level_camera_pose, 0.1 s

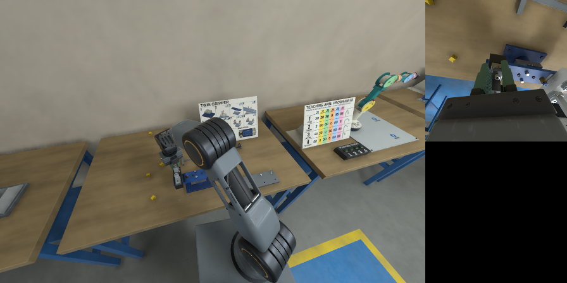R -201 618 431, 0 100 0, 78 0 62, 22. Base. Head -10 46. Camera 763, 0 72 69, 100 0 0
R450654358500600500578500562022 B500500500 E500500

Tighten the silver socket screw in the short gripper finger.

R450654358499600500579500562022 E501500
